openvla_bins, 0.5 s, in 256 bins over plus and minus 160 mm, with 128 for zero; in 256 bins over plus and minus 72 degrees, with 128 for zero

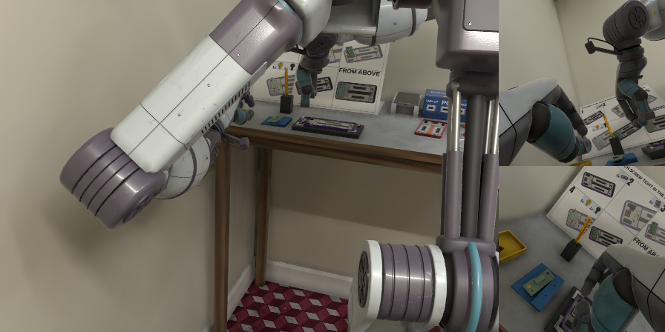R 155 -165 1463, -2 93 37, 15 -36 92, 2, tips 24 42 133, 27 74 135, 9 54 93. L -2 -153 1391, 43 5 90, 1 100 -6, 0, tips 22 -45 154, 25 -71 155, 9 -55 93. Base. Camera 1254, 3 -93 -37

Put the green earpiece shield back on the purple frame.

117 128 132 128 106 120 4 128 128 128 128 128 128 128 128 128 128 128 128 128 128 128 1 128 128 128 128 128 128 128 128 128 128 128 128
